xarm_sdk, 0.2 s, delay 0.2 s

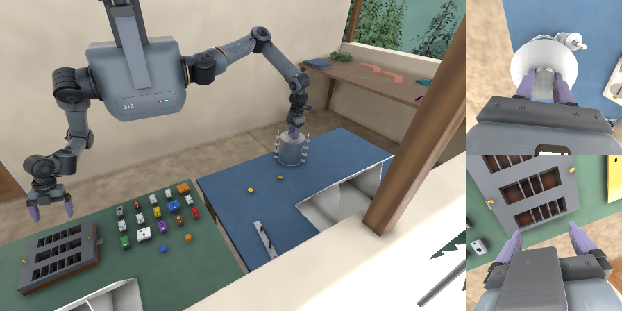R 249 -427 150, 17 -18 -97, -1 -98 18, 94. L 117 685 169, 1 0 -100, 100 -7 1, 38. Base. Camera 1008 37 835, -76 26 -60, 34 94 -3
right.set_servo_cartesian([248.8, -426.8, 149.7, 169.7, -9.8, 1.0])
right.set_gripper_position(850)
left.set_servo_cartesian([117.4, 685.0, 169.5, 179.7, -0.2, 86.2])
left.set_gripper_position(347)
base.move(0.0, 0.0, 0.0)

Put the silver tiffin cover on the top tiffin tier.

right.set_servo_cartesian([248.9, -426.8, 149.8, 169.7, -9.8, 1.0])
left.set_servo_cartesian([117.2, 684.8, 169.5, 179.8, -0.2, 86.2])
left.set_gripper_position(455)
base.move(0.1, 0.1, 0.0)
